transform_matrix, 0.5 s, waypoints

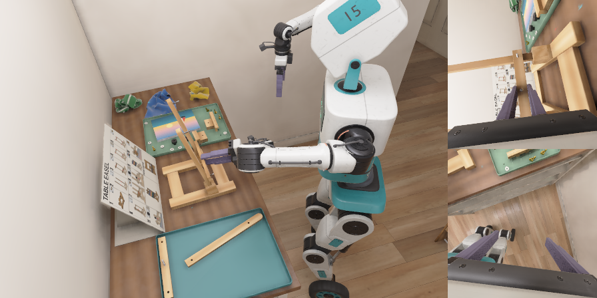R 321 -302 230, 0 0 -100, 0 -100 0, 128. L 586 110 119, 96 17 -20, -19 -11 -98, 27. Base. Camera 225 964 1042, 22 -69 -69, -97 -23 -9
right matrix: 1.000 -0.001 0.000 0.321 -0.001 -1.000 0.000 -0.302 0.000 0.000 -1.000 0.230; gripper: 0.128
left matrix: 0.185 -0.189 0.964 0.586 -0.980 -0.109 0.167 0.110 0.073 -0.976 -0.205 0.119; gripper: 0.027
base: 0.000 0.000 0.000

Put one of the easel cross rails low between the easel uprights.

left matrix: 0.185 -0.189 0.964 0.587 -0.980 -0.109 0.167 0.110 0.073 -0.976 -0.205 0.119; gripper: 0.042
